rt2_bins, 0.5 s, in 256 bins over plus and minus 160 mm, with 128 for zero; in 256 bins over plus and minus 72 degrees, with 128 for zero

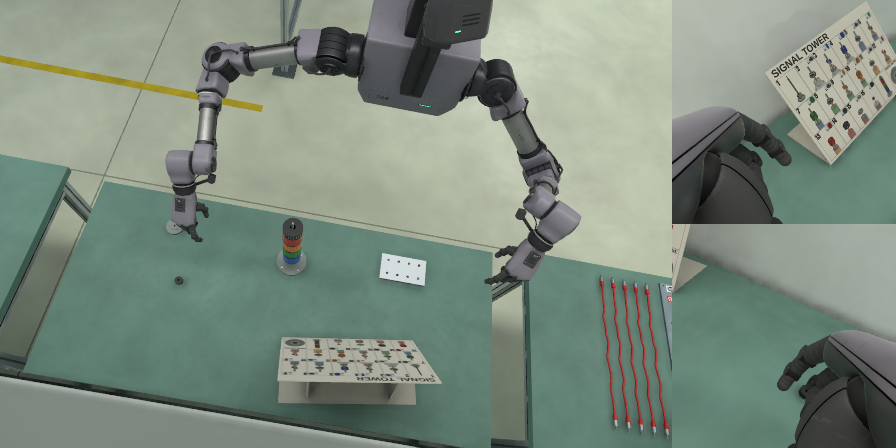R 447 -535 140, 0 25 -97, 100 -6 -1, 45, tips 15 5 122, 24 87 123, 5 43 74, -11 40 66, -27 37 60. L 480 324 315, -8 -24 -97, -97 23 3, 48, tips 15 -3 124, 24 -90 126, 5 -43 74, -11 -40 66, -27 -38 59. Base. Camera 955 -166 1452, -42 3 -91, -15 98 10

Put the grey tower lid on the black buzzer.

0 110 43 94 125 129 125 135 128 128 128 128 128 128 128 128 128 128 128 128 128 128 128 128 128 128 128 128 128 127 128 128 128 128 128 128 128 128 128 128 128 128 128 128 128 128 128 128
